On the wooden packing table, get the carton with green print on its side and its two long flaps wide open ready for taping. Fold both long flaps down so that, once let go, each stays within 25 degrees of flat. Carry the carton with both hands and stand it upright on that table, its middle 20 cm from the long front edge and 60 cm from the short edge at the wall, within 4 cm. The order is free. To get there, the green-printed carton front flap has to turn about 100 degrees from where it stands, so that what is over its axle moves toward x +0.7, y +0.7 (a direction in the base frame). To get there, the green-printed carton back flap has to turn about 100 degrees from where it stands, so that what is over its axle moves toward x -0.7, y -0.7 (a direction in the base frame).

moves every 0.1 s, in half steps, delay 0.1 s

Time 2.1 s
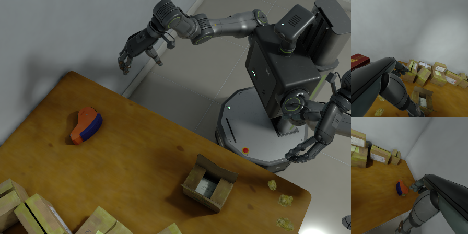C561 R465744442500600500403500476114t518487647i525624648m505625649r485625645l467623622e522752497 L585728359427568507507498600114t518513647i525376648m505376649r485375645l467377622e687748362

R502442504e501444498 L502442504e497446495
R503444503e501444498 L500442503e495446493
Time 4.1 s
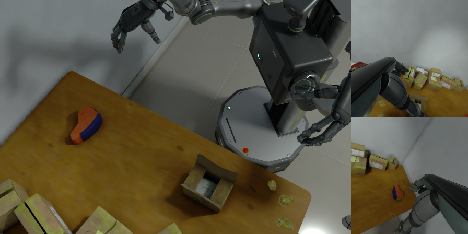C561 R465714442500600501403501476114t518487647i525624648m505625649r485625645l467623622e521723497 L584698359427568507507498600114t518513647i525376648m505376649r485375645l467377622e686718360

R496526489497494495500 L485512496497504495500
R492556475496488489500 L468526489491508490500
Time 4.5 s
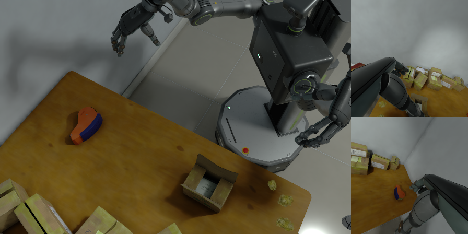C561 R465718440503600499404502473114t518487647i525624648m505625649r485625645l467623622e519725496 L583700358428569507509500600114t518513647i525376648m505376649r485375645l467377622e684719358

R488632443490472471500 L428568474482522477500
R494642438486470467500 L424578476481524476500
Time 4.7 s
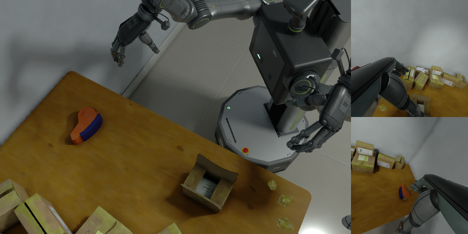C561 R464726436509600498406508467114t518487647i525624648m505625649r485625645l467623622e517731496 L578705356432573507514503599114t518513647i525376648m505376649r485375645l467377622e680720355

R503648437483470465500 L423586477479526475500
R510650438481470463500 L422590482479526475500
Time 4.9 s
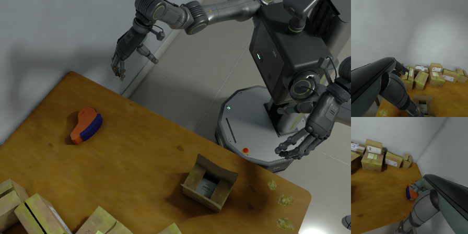C561 R463738430518598497410515459114t518487647i525624648m505625649r485625645l467623622e514737495 L572711354438578508521507598114t518513647i525376648m505375649r485375645l467377622e674722349

R516650440478472461500 L422596484479528475500
R524648442476474460500 L424598489478530476500e401568428
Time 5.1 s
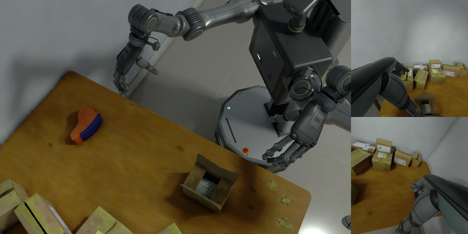C561 R464750425528596494416522450114t518487647i525624648m505625649r485625645l467623622e512745494 L566719352445583507529511595114t518513647i525376648m505375649r485375645l467377622e668725343

R532644446473476457500 L425600493478532479500e407564433
R539638447470478457500 L426604495478532479500e438546459
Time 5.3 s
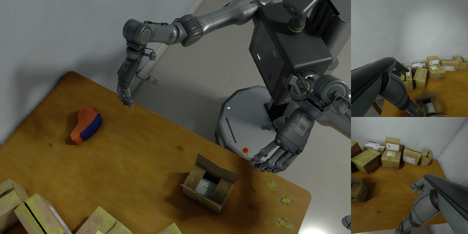C561 R466762420539592491423528442114t518487647i525624648m505625649r485625645l467623622e510754494 L559727350451587507537514592114t518513647i525376648m505375649r485375645l467377622e661730338

R547636450467480455500 L429610501478532479500e446546465
R554632454466482451500 L432616506478534479500e432570459
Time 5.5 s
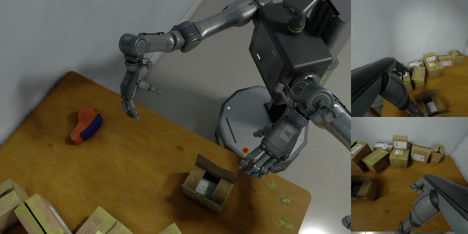C561 R469774414551585488431532435114t518487647i525624648m505625649r485625645l467623622e508763494 L553736349457590506547517587114t518513647i525376648m505375649r485375645l467377622e655735334

R562632453462484445500 L432624513478538482500e410600446
R565632453458486441500 L429634519477540484500e399624447
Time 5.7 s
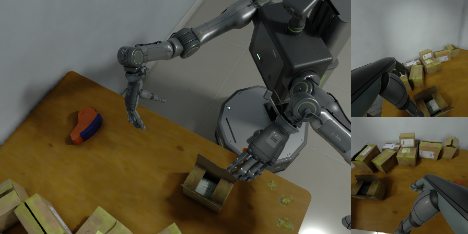C561 R474784410562577484439534429114t518487647i525624648m505625649r485625645l467623622e508773494 L548745349463593504556519581114t518513647i525376648m505375649r485375645l467377622e650738331

R567624457456490437500 L433638525477542484500
R566612464454494436500 L439636533477542486500
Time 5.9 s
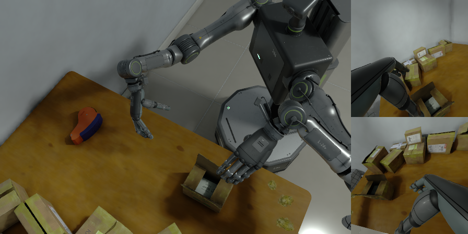C561 R479795406574564479448535422114t518487647i525624648m505625649r485625645l467623622e508784494 L542756350469595502565520573114t518513647i525376648m505375649r485375645l467377622e642747327

R563600471456500435500 L447632542479542488500
R558588478457504436500 L456626547481540492500
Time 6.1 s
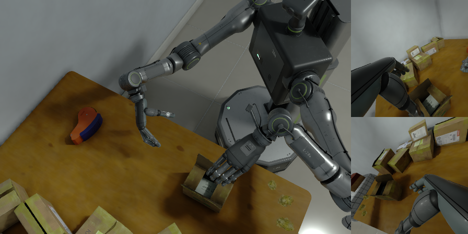C561 R485804402585547474456534417114t518487647i525624648m505625649r485625645l467623622e510795495 L537768352473596499575521563114t518513647i525376648m505375649r485375645l467377622e634758323

R548574483462508440500 L464614546484536494500
R539560488465508448500 L473596542487530497500
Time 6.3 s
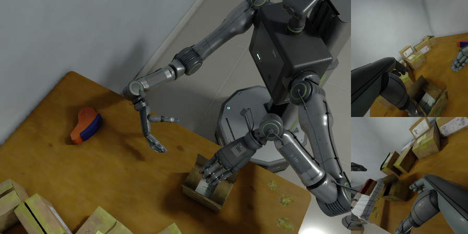C561 R490811399591528470462531413114t518487647i525624648m505625649r485625645l467623622e512806495 L533779355476597497582522553114t518513647i525376648m505375649r485375645l467377622e628770322

R528544495473508457500 L481572536490524500500
R520530498482508469500 L487550528493516499500
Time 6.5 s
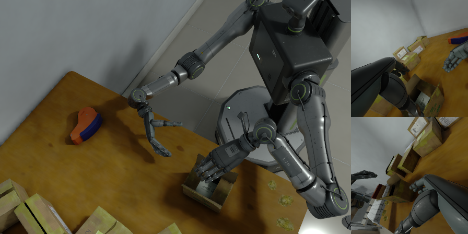C561 R493815398593510466464528411114t518487647i525624648m505625649r485625645l467623622e516815496 L530788359477597495587523544114t518513647i525376648m505375649r485375645l467377622e623779321

L495528519
hold
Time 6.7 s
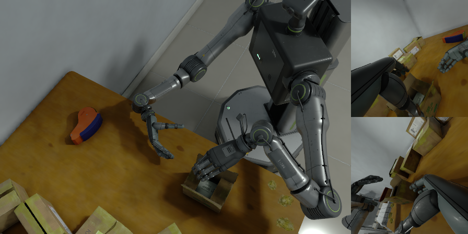C561 R495818397593498464465526410114t518487647i525624648m505625649r485625645l467623622e518821497 L529793361477597494589524538114t518513647i525376648m505375649r485375645l467377622e621785322

R505500504497500497500 L502500504500502500500
R503498503498500499500
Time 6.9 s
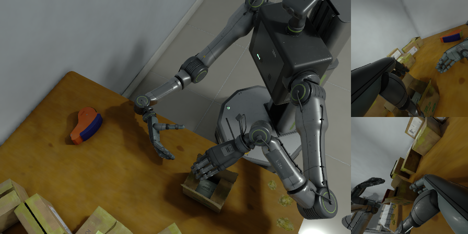C561 R495819397592494462465525410114t518487647i525624648m505625649r485625645l467623622e519823497 L528795362477597494590524537114t518513647i525376648m505375649r485375645l467377622e620788322

hold
hold
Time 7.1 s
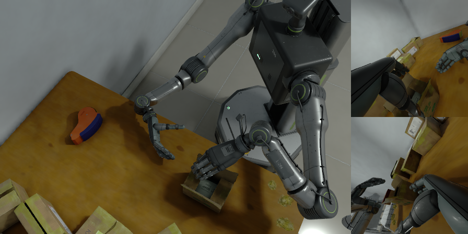C561 R496819397593493463465525410114t518487647i525624648m505625649r485625645l467623622e520823497 L528795362477597494590524536114t518513647i525376648m505375649r485375645l467377622e620788322

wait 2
R503496505
R505494507 L502496504
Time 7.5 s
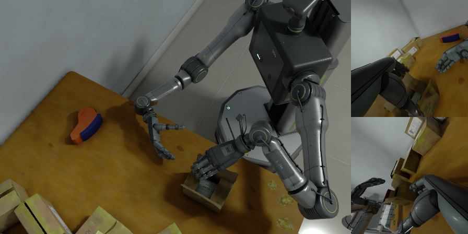C561 R495819397592493462465525410114t518487647i525624648m505625649r485625645l467623622e519823497 L528795362477597494590524536114t518513647i525376648m505375649r485375645l467377622e620787322

hold
hold
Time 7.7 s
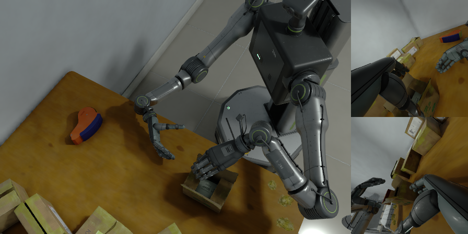C561 R496818397592493462465525410114t518487647i525624648m505625649r485625645l467623622e520823497 L528794362477597494590524536114t518513647i525376648m505375649r485375645l467377622e620787322

R505496504 L503496503
hold
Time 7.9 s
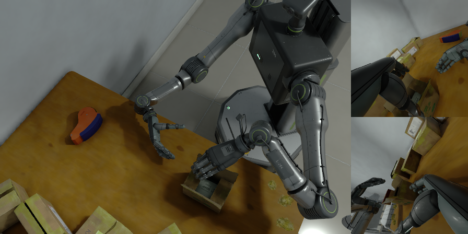C561 R496818397592493462465525410114t518487647i525624648m505625649r485625645l467623622e520824497 L528794362477597494590524536114t518513647i525376648m505375649r485375645l467377622e620787322

hold
hold
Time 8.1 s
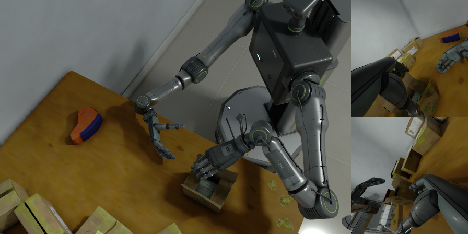C561 R496818397592493462465525410114t518487647i525624648m505625649r485625645l467623622e520824497 L529794362477597494590524536114t518513647i525376648m505375649r485375645l467377622e620787322

R502496504 L494520495
R500494503 L486540486
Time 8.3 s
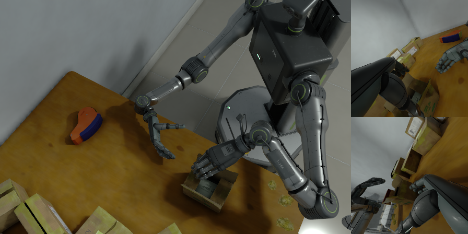C561 R496818397592493462465525410114t518487647i525624648m505625649r485625645l467623622e520824497 L529794362477597494590524536114t518513647i525376648m505375649r485375645l467377622e620787322

R499492504 L476542467
R497490503 L468530450
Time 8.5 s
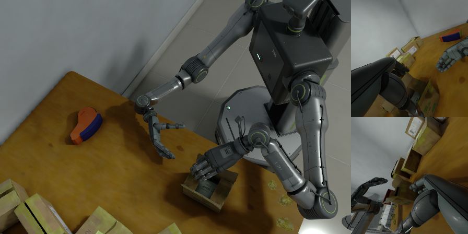C561 R496818398592493462465525410114t518487647i525624648m505625649r485625645l467623622e520824497 L527798361477597494590524536114t518513647i525376648m505375649r485375645l467377622e621790322

L463516441
L461512437499500502500
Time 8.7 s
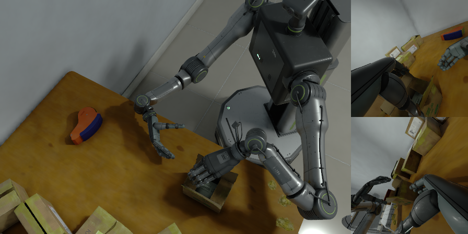C561 R495817398592493462465525410114t518487647i525624648m505625649r485625645l467623622e520823497 L524801356477597494590523536114t518513647i525376648m505375649r485375645l467377622e621793322

L466518441
L471526450
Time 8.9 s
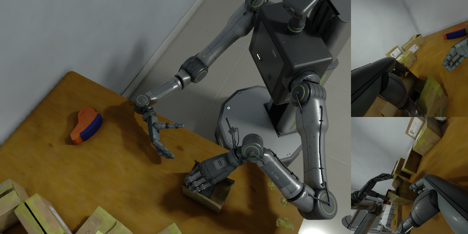C561 R495817398592493462465525410114t518487647i525624648m505625649r485625645l467623622e519823497 L521802351477597494590523536114t518513647i525376648m505375649r485375645l467377622e622794323

L482534469
L492538485
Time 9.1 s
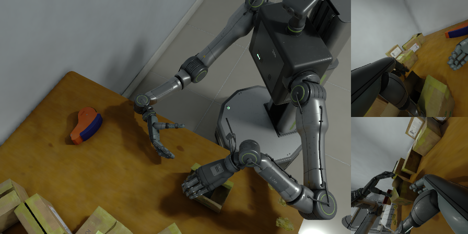C561 R495817398592493462465525410114t518487647i525624648m505625649r485625645l467623622e519823497 L519804347477597495590523536114t518513647i525376648m505375649r485375645l467377622e622796323

L498528496
L500512500
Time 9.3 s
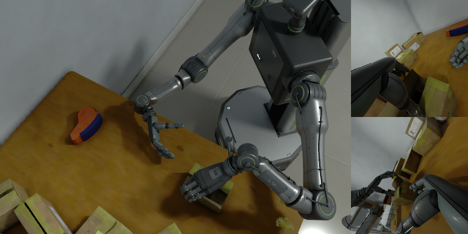C561 R495817398592493462465525410114t518487647i525624648m505625649r485625645l467623622e519823497 L518808345477597494590523536114t518513647i525376648m505375649r485375645l467377622e623799323

L500486500504500498500
R503498503 L498472499511500493500
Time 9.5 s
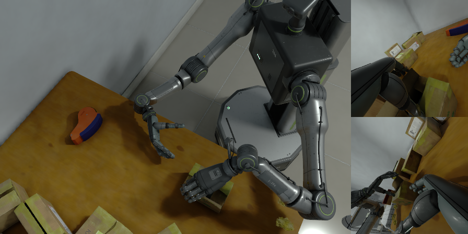C561 R495817398592493462465525410114t518487647i525624648m505625649r485625645l467623622e519823497 L518808345477597494590523536114t518513647i525376648m505375649r485375645l467377622e623800324

L500472500519500490500
L505482507523500488500
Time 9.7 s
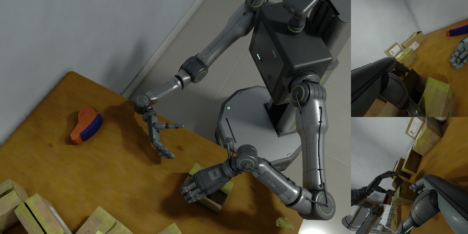C561 R495817398592493462465525410114t518487647i525624648m505625649r485625645l467623622e519823497 L518806345479598498591520537114t518513647i525376648m505375649r485375645l467377622e622799323

L516492524524500486500
L528494544523500485500
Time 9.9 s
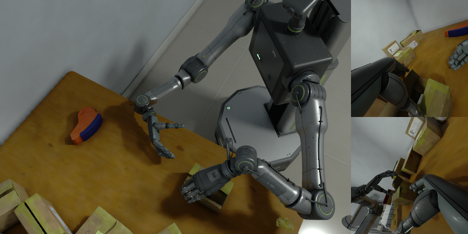C561 R495817398592493462465525410114t518487647i525624648m505625649r485625645l467623622e519823497 L518805346483598504591514538114t518513647i525376648m505375649r485375645l467377622e621797323

L537494559520500488500
L540498564517500488500
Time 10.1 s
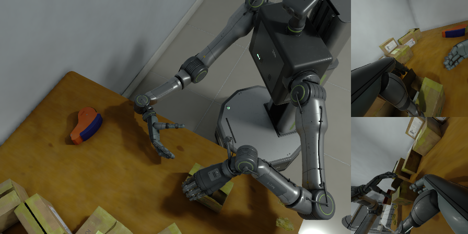C561 R495817398592493462465525410114t518487647i525624648m505625649r485625645l467623622e519823497 L520805350487599511592508539114t518513647i525375648m505375649r485375645l467377622e621796323

L537508562515500492500
L530520551511500493500
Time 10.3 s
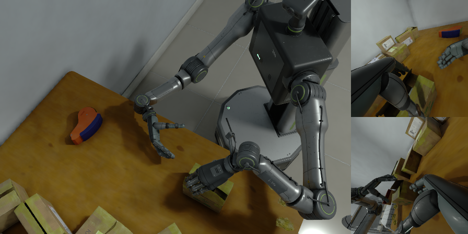C561 R495817398592493463465525410114t518487647i525624648m505625649r485625645l467623622e519823497 L524805355489598515592504540114t518513647i525375648m505375649r485375645l467377622e621794323

L520530535
L512536520
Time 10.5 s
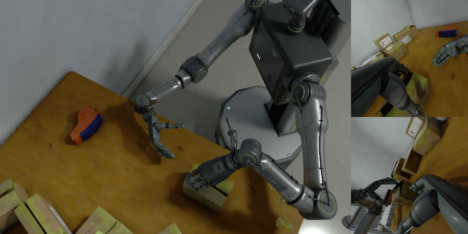C561 R495817398592493462465525410114t518487647i525624648m505625649r485625645l467623622e519823497 L526807359491598518592501540114t518513647i525375648m505375649r485375645l467377622e622794323

L506528508
L505512504
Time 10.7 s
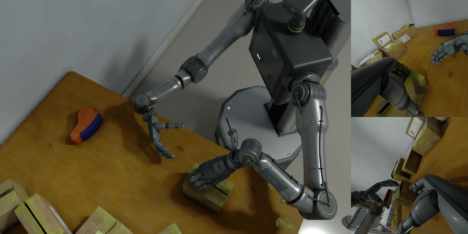C561 R495817398592493462465525410114t518487647i525624648m505625649r485625645l467623622e519823497 L527810360491598519592501540114t518513647i525376648m505375649r485375645l467377622e623796323

L503480503
L503458503
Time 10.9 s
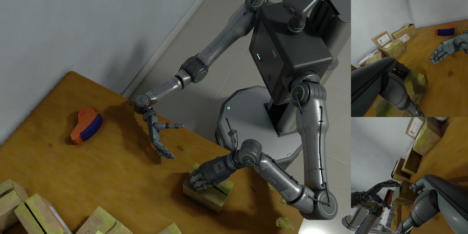C561 R495817398592493462465525410114t518487647i525624648m505625649r485625645l467623622e519823497 L527811361491598519592501540114t518513647i525376648m505375649r485375645l467377622e623797323

L500456503
hold
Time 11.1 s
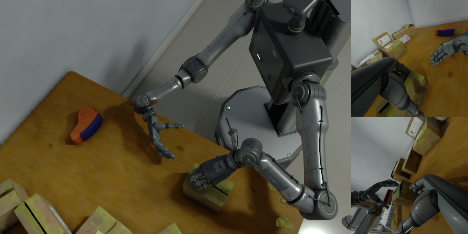C561 R495817398592493462465525410114t518487647i525624648m505625649r485625645l467623622e519823497 L527808361491598519592501540114t518513647i525376648m505375649r485375645l467377622e623795323

hold
hold
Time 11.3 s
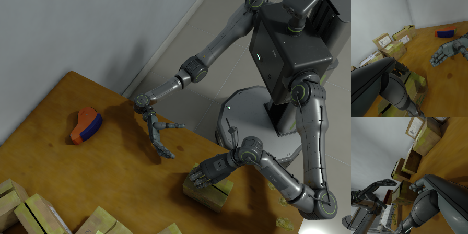C561 R495817398592493462465525410114t518487647i525624648m505625649r485625645l467623622e519823497 L527806361491598519592500540114t518513647i525376648m505375649r485375645l467377622e622793323

hold
L507484495512490495500
R502496504 L513472487525478489500
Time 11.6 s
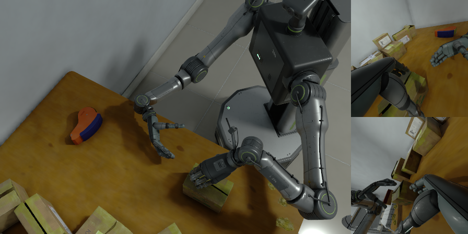C561 R495817398592493462465525410114t518487647i525624648m505625649r485625645l467623622e519823497 L527805361491598519592500540114t518513647i525376648m505375649r485375645l467377622e622793323

R502496507 L519462480537464484500
L523458475544454479500
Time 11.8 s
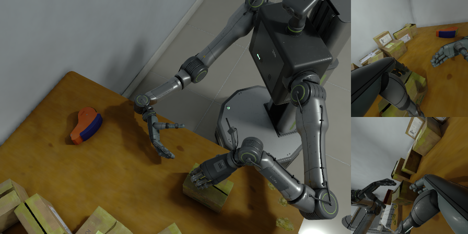C561 R495817398592493462465525410114t518487647i525624648m505625649r485625645l467623622e519823497 L528804360493597524590496544114t518513647i525376648m505375649r485375645l467377622e622791322

L526462472545448477500
L526470472546446476500
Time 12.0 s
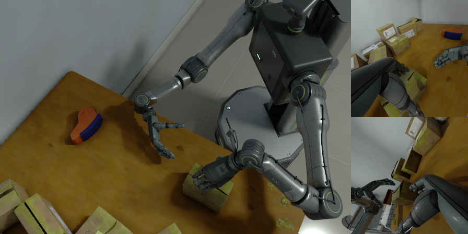C561 R495817398592493462465525410114t518487647i525624648m505625649r485625645l467623622e519823498 L529801359494594534584486553114t518513647i525376648m505375649r485375645l467377622e624787322

L526478469546444476500
L526482469545444477500
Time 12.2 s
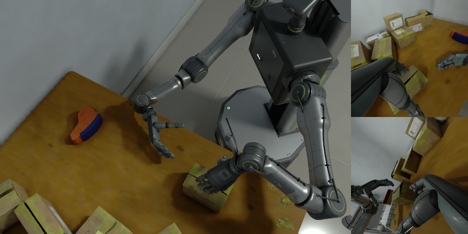C561 R495817398592493462465525410114t518487647i525624648m505625649r485625645l467623622e519824498 L531798357494589546573473562114t518513647i525376648m505375649r485375645l467377622e626783321

L524484468543442476500
L524484468542442478500
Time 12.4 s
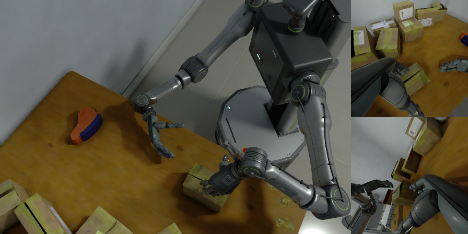C561 R495817398592493462465525410114t518487647i525624648m505625649r485625645l467623622e519824498 L533796355492582556561460568114t518513647i525376648m505375649r485375645l467377622e628780321

L522486467540442476500
L524488465540442476500
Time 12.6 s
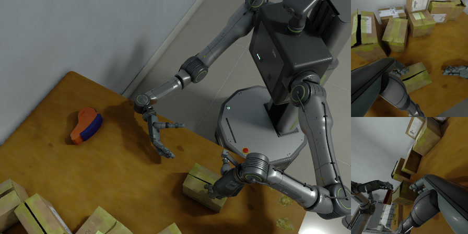C561 R495817398592493462465525410114t518487647i525624648m505625649r485625645l467623622e519824498 L535795352487576564546447571114t518513647i525376648m505375649r485375645l467377622e630777321

L524490465539440475500
L524492462538440477500
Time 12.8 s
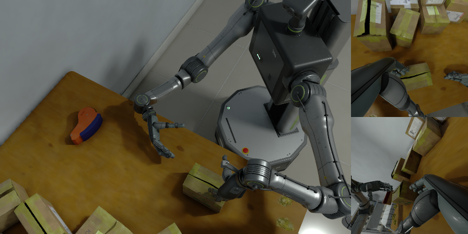C561 R495817398592493462465525410114t518487647i525624648m505625649r485625645l467623622e519824498 L536794350481569570530436571114t518513647i525376648m505375649r485375645l467377622e633775321

L524494462536438475500
L522496461536438475500
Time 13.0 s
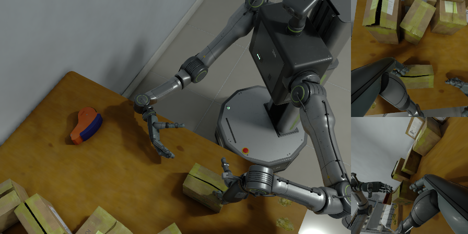C561 R495817398592493462465525410114t518487647i525624648m505625649r485625645l467623622e519824498 L537793347473562573514427567114t518513647i525376648m505375649r485375645l467377622e636772322

L523498460535438474500
L523500460535438474500
